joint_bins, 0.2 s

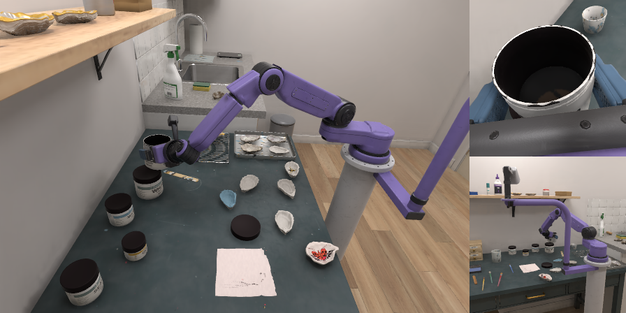R joints 7 -30 61 76 -84 61 -45, 692 15 167, 58 -70 -42, -78 -62 -5, 88. Camera 471 735 618, -3 -84 -54, -100 0 6

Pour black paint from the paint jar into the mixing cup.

136 138 129 121 126 115 122 228
